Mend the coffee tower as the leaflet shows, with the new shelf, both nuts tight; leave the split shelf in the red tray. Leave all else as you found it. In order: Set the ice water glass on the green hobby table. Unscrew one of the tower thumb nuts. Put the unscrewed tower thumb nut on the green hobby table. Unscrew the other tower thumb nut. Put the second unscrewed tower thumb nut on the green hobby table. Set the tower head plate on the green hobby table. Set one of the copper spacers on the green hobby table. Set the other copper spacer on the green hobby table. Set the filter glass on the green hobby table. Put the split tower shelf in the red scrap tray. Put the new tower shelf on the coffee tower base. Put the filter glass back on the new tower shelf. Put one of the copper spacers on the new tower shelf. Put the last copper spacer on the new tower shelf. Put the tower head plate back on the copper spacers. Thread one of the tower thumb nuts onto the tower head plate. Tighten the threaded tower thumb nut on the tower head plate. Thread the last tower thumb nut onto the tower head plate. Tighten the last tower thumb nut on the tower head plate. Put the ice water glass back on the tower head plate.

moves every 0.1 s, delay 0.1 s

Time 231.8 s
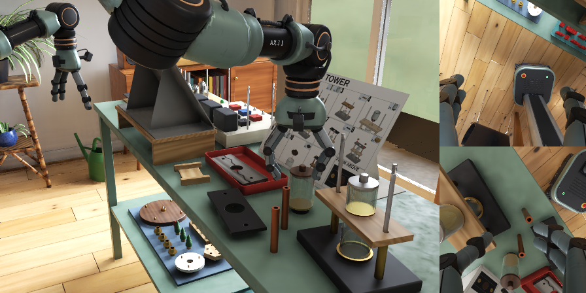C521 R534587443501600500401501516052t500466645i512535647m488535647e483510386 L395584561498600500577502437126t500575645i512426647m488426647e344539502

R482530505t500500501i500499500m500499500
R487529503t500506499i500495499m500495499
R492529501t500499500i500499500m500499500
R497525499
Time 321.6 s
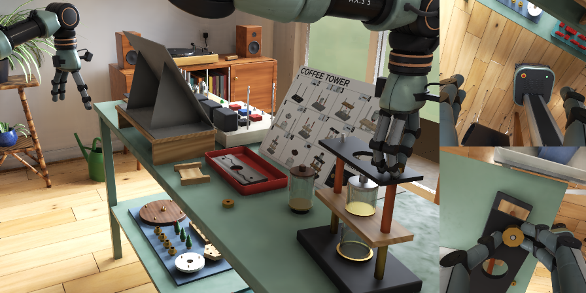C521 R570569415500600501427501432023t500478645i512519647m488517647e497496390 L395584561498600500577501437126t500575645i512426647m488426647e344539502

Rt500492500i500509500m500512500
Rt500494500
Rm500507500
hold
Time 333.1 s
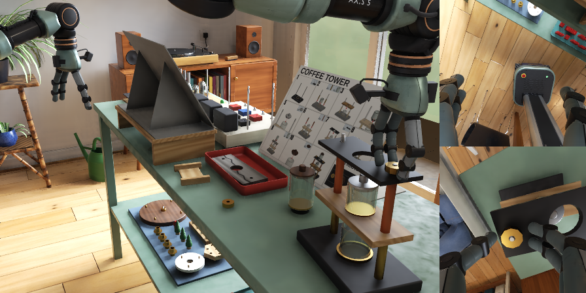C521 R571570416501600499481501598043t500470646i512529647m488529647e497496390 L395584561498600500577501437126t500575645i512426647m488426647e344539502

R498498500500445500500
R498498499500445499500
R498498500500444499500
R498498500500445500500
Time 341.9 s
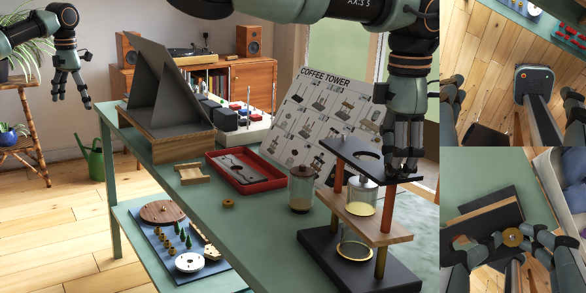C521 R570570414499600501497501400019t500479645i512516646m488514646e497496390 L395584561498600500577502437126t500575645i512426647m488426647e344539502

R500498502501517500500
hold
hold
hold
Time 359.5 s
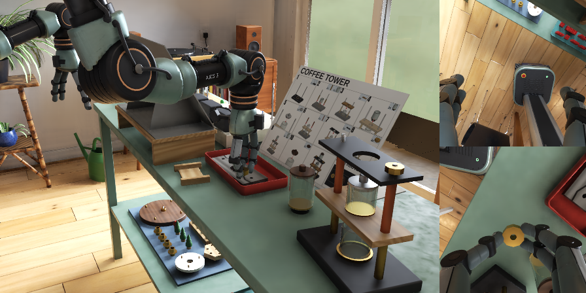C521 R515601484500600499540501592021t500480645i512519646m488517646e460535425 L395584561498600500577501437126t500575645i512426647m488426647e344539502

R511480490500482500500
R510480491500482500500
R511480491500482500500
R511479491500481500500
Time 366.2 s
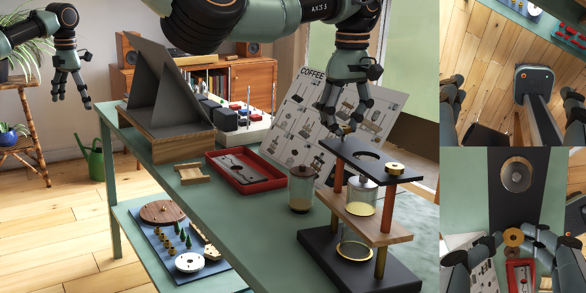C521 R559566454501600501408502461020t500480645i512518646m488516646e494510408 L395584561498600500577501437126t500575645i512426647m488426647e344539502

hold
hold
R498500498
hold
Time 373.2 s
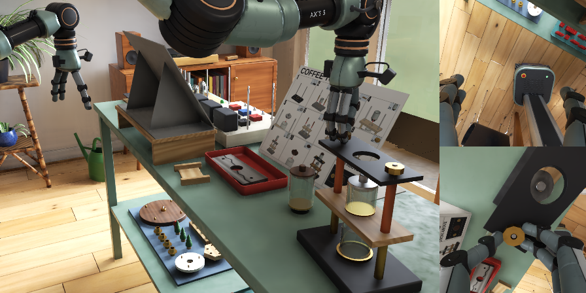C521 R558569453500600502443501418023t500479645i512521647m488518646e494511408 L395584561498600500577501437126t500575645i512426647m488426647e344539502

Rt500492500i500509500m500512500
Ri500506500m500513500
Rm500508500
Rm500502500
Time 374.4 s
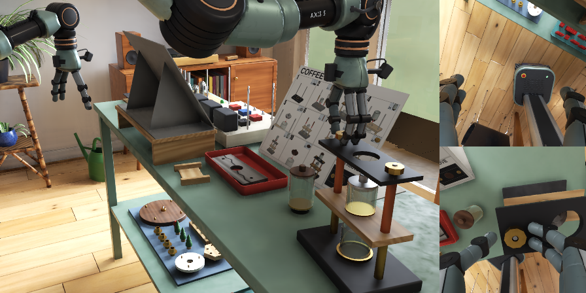C521 R559569452498600501531502405042t500470645i512529647m488529647e494511408 L395584561498600500577502437126t500575645i512426647m488426647e344539502

R498499500500444499500
R498498500500444500500
R499498500500444500500
R499498500500444500500
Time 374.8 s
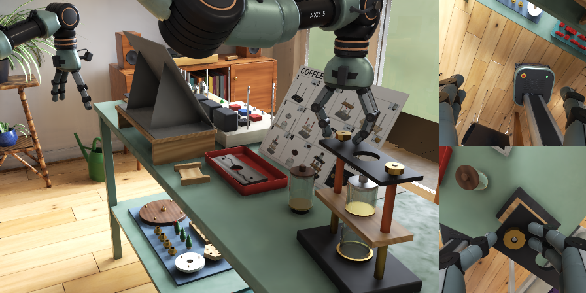C521 R560569452498600500591501459042t500470645i512529647m488529647e494511408 L395584561498600500577501437126t500575645i512426647m488426647e344539502

R498498500500444500500
R498498500500445500500
R499499499500444500500
R499499499500444500500
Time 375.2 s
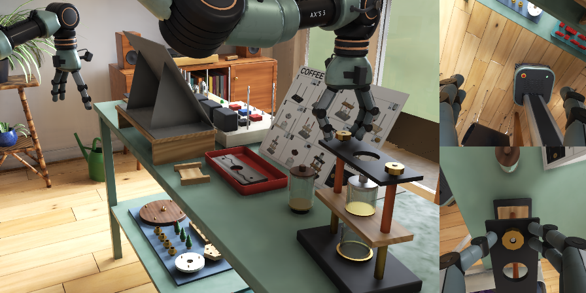C521 R561569453499600499592502538042t500470645i512529647m488529647e494511408 L395584561498600500577502437126t500575645i512426647m488426647e344539502

R499498499500444500500
R498498500500443500500
R498498500500443500500
R498498500500444500500
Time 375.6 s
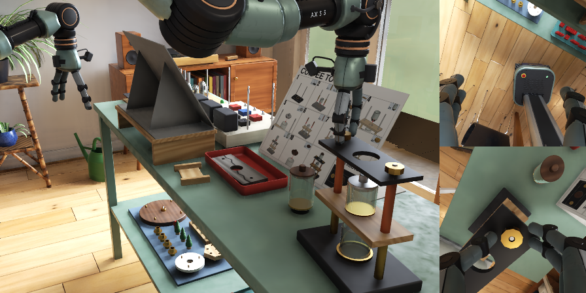C521 R561569453500600498536502593042t500470645i512529647m488529647e494511408 L395584561498600500577501437126t500575645i512426647m488426647e344539502

R499498500500444500500
R499499499500443500500
R499499499500443500500
R499499499500444500500
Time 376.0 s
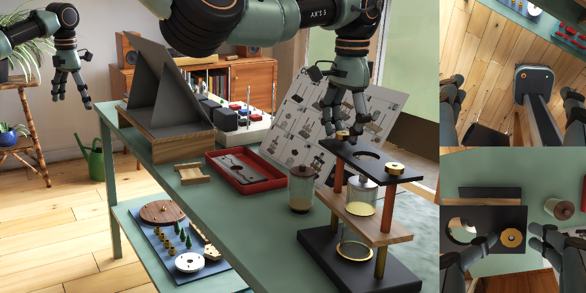C521 R560569454501600499456501590042t500470645i512529647m488529647e494511408 L395584561498600500577501437126t500575645i512426647m488426647e344539502

R499498500500445500500
R498498500500444500500
R498498500500443500500
R498498500500443500500
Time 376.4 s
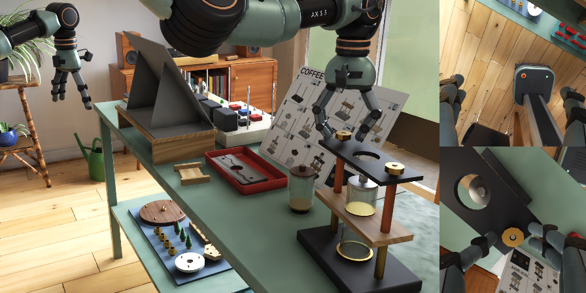C521 R559569454501600500405501531042t500470645i512529647m488529647e494511408 L395584561498600500577501437126t500575645i512426647m488426647e344539502

R498498500501448500500
R498498500501467500500
R499499500500487499500
hold
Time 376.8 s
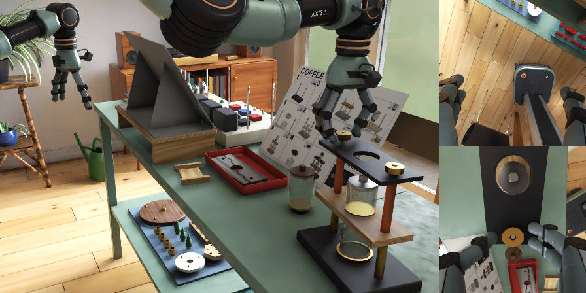C521 R559569453500600502407501463042t500470645i512529647m488529647e494510408 L395584561498600500577501437126t500575645i512426647m488426647e344539502

Rt500503500i500496500m500496500
Rt500504500i500495500m500495500
Rt500504500i500495500m500495500
Rt500504500i500495500m500495500
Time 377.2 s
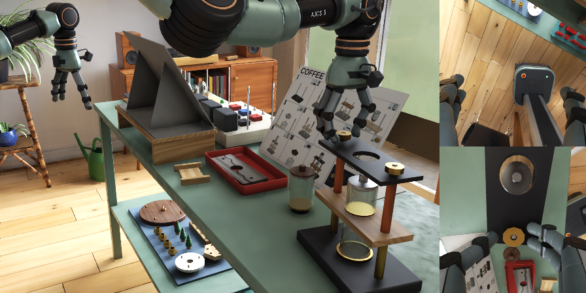C521 R559569453501600501408502460038t500472645i512526647m488527647e494511408 L395584561498600500577501437126t500575645i512426647m488426647e344539502

Rt500504500i500495500m500495500
Rt500504500i500495500m500495500
Rt500504500i500495500m500495500
Rt500504500i500499500m500495500
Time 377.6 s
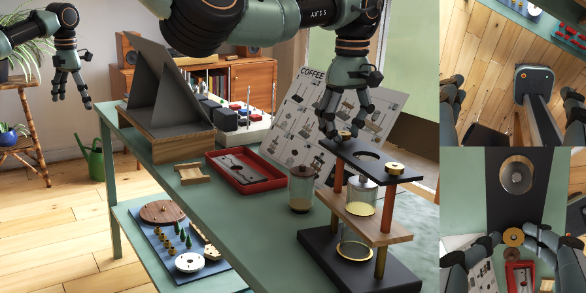C521 R559569453501600501408502460027t500477645i512521647m488521647e494511408 L395584561498600500577502437126t500575645i512426647m488426647e344539502

Rt500504501m500495500
Rt500499500i500498500m500499500
Rt500507498i500492498m500494498
Rt500515493i500486495m500488495
R499498500500504500500t500518492i500484494m500486494
R499498500500523500500t500518492i500484494m500486494
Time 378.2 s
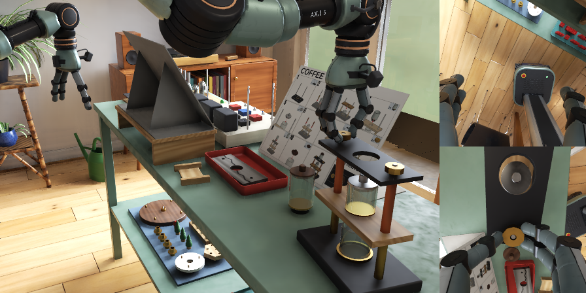C521 R559569453501600501408502460021t500480645i512519647m488517646e494511408 L395584561498600500577501437126t500575645i512426647m488426647e344539502

R499498500500544500500t500518493i500484494m500486495
R498498500500553500500i500483494
R498498500500556500500t500519492i500482494m500485495
R498498499500556500500t500520491
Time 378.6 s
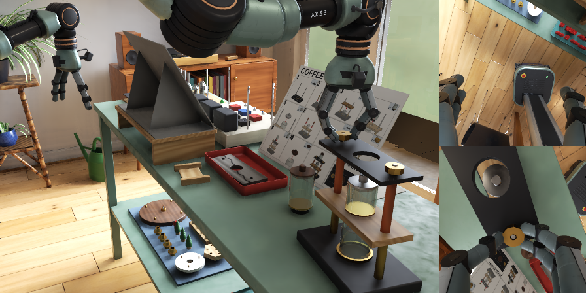C521 R559569454501600501401501512020t500480645i512519646m488516646e494511408 L395584561498600500577502437126t500575645i512426647m488426647e344539502

R498498499500557500500
R497499499500555500500
R497499500500556500500
R497499500500556500500
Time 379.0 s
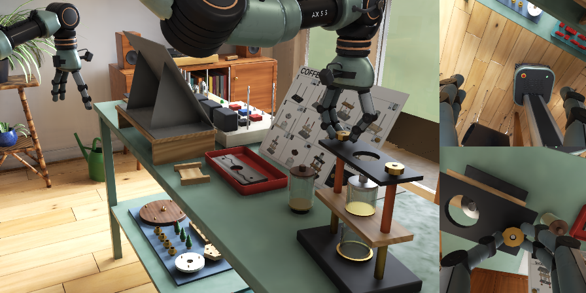C521 R560569454501600499440501580020t500480645i512518647m488516646e494511408 L395584561498600500577502437126t500575645i512426647m488426647e344539502

R497499501500556500500
R497499501500556500500
R497499501500556500500
R497498501500556500500
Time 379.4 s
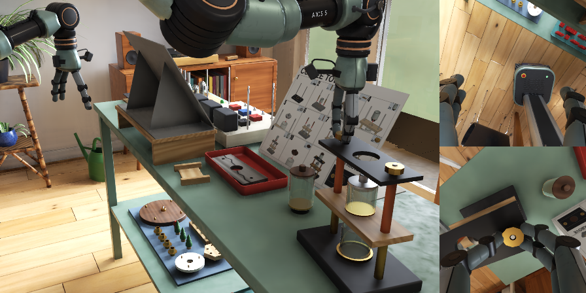C521 R561569453500600498518501598020t500480645i512518647m488516646e494511408 L395584561498600500577502436126t500575645i512426647m488426647e344539502

R497498502500556500500
R497499502500557500500
R498498502500557500500
R498498502500556500500
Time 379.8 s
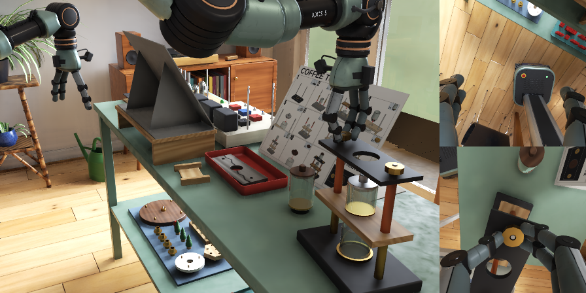C521 R561569452499600498584502554020t500480645i512518647m488516646e494511408 L395584561498600500577502436126t500575645i512426647m488426647e344539502

R498498503500555499500
R499499503500555499500
R499499502501556500500
R500498502501556500500
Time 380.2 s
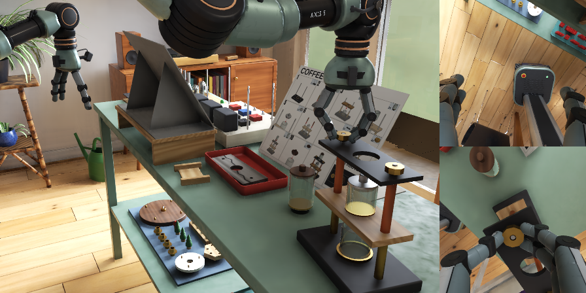C521 R560569451498600499597501476020t500480645i512518647m488516646e494511408 L395584561498600500577502436126t500575645i512426647m488426647e344539502

R500499502500556500500
R500499502500557499500
R500498502500557499500
R500499502500556500500
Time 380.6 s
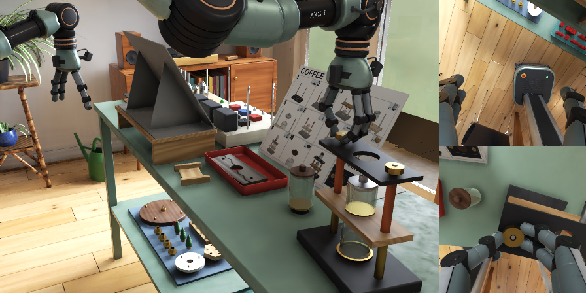C521 R559569451498600501549501413020t500480645i512518647m488516646e494511408 L395584561498600500577501437126t500575645i512426647m488426647e344539502

R500499502500556500500
R500499501500557499500
R500499500500553499500
R500499500501533500500
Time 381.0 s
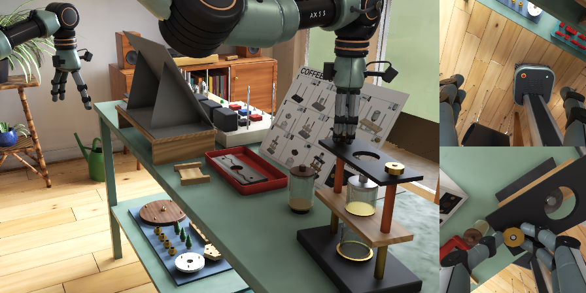C521 R558569452499600501470501405020t500481645i512518647m488516646e494511408 L395584561498600500577501437126t500575645i512426647m488426647e344539502

R500499500501512500500
hold
R500499500500500499500
hold
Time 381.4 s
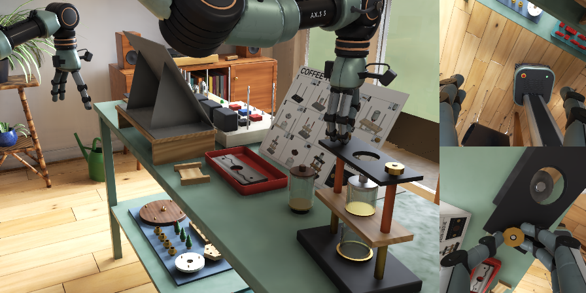C521 R558569452500600502443501418020t500481645i512518647m488516646e494511408 L395584561498600500577501437126t500575645i512426647m488426647e344539502

Rt500515494i500486495m500489496
Rt500505499i500495499m500496499
Rt500499500i500501500m500501500
Rt500498500i500502500m500502500
Rt500497500i500503500m500503500
Rt500496500i500504500m500503500
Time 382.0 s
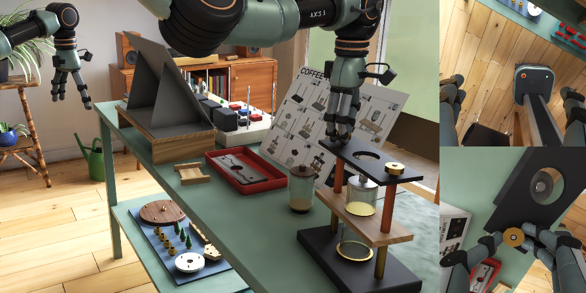C521 R558569453500600502443501418024t500479645i512521647m488518647e494511408 L395584561498600500577501437126t500575645i512426647m488426647e344539502

Rt500491500i500509499m500511499
Rt500494500i500507499m500512499
Rm500508500
Rt500499500m500502500
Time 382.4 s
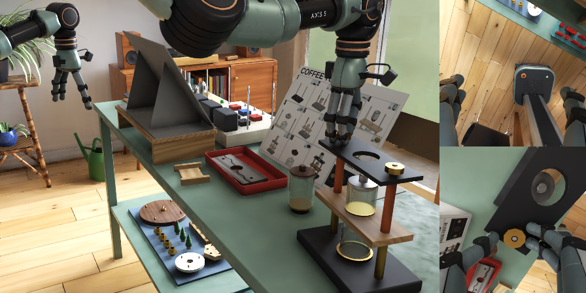C521 R559570453500600502443502418039t500471645i512528647m488527646e494511408 L395584561498600500577502437126t500575645i512426647m488426647e344539502

R498498500500496500500t500499500
R499498499500477500500
R499498499500457500500
R499499499500446500500
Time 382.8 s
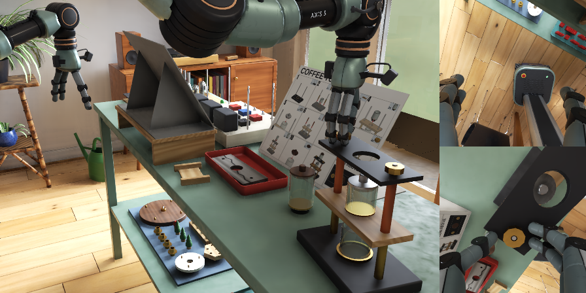C521 R559569452500600502454501411042t500470645i512529646m488530646e494511408 L395584561498600500577501437126t500575645i512426647m488426647e344539502

R498499500500444500500
R498499500500444500500
R498498500500444500500
R498498500500444500500
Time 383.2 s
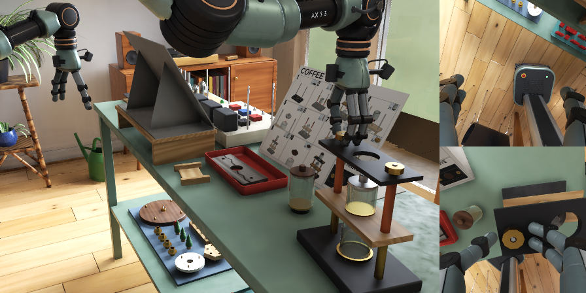C521 R560570451498600501532501405043t500470645i512529646m488530646e494511408 L395584561498600500577502437126t500575645i512426647m488426647e344539502

R498498500500443500500
R497499499500445500500
R497499499500443500500
R498498500501443500500
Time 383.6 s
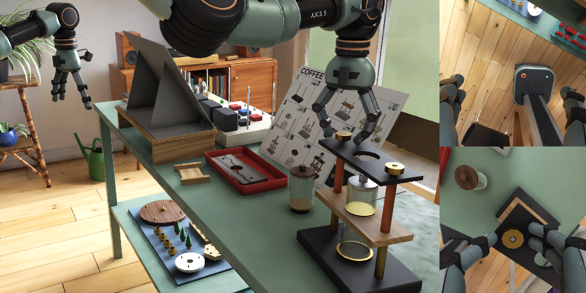C521 R560569451498600499590502457043t500470645i512529646m488530646e494511408 L395584561498600500577502437126t500575645i512426647m488426647e344539502

R499498501501444500500
R499499500500443500500
R499499500500443500500
R499499500500445500500
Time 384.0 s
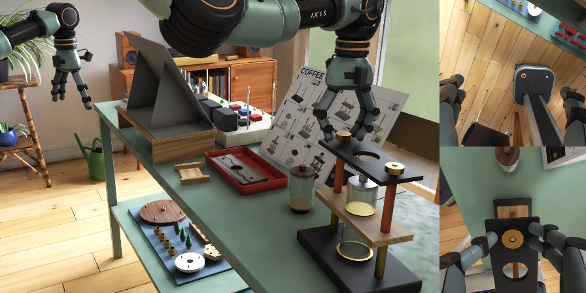C521 R561569452499600499592502538043t500470645i512529646m488530646e494511408 L395584561498600500577502437126t500575645i512426647m488426647e344539502

R499498500500445499500
R498498500500443499500
R498498499500444500500
R498498499500443500500
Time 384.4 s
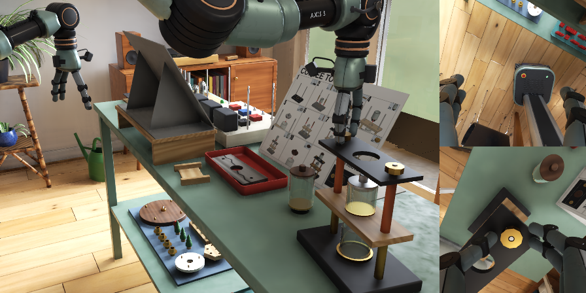C521 R561569453501600498536501593043t500470645i512529646m488530646e494511408 L395584561498600500577501437126t500575645i512426647m488426647e344539502

R499498500500444500500
R499498501500443500500
R498499501500444500500
R498499500500443500500
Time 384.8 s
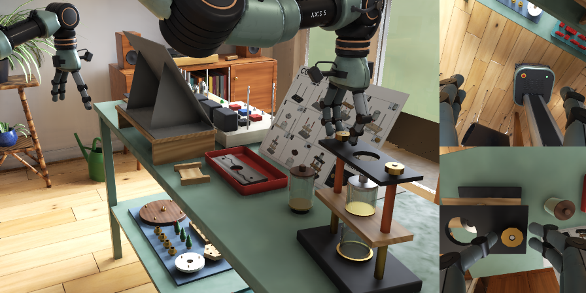C521 R560569454501600499457501590043t500470645i512529646m488530646e494511408 L395584561498600500577502437126t500575645i512426647m488426647e344539502

R498499500500443500500
R499498500500443500500
R499498499500444500500
R499498499500443499500
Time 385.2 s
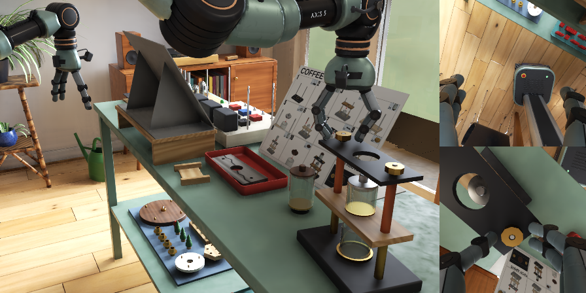C521 R559569454501600500405501530043t500470645i512529646m488530646e494511408 L395584561498600500577501437126t500575645i512426647m488426647e344539502

R498499499500448499500
R498499500500466500500
hold
R498498500500498500500
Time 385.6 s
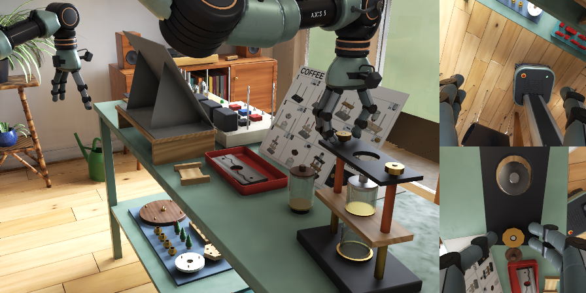C521 R559569453501600501407501462043t500470645i512529646m488530646e494511408 L395584561498600500577501437126t500575645i512426647m488426647e344539502

Rt500503500i500496500m500496500
Rt500504500
Rt500504500i500496500m500496500
Rt500504500i500496500m500496500
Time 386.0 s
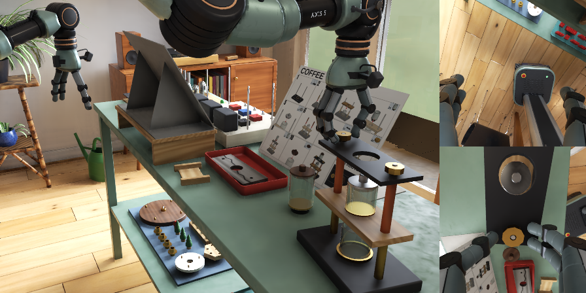C521 R559569453501600501408501460038t500472645i512527646m488527646e494511408 L395584561498600500577501437126t500575645i512426647m488426647e344539502

R499499500t500504500i500496500m500496500
Rt500504500i500496500m500496500
Rt500504500i500496500m500496500
Rt500504500i500496500m500496500
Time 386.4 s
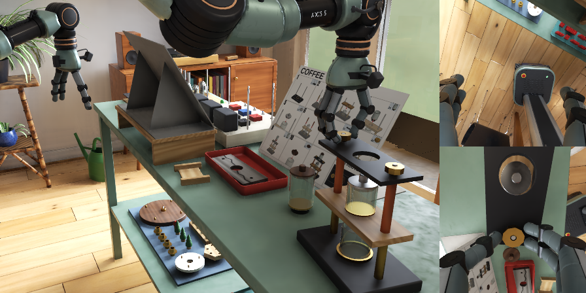C521 R559569453501600501408501460029t500477645i512523646m488523646e494511408 L395584561498600500577501437126t500575645i512426647m488426647e344539502

Rt500504500i500496500m500496500
Rt500499500i500501500m500496500
R498498500500504500500i500501500m500496500
R498498500500523500500t500504499i500497499m500498499
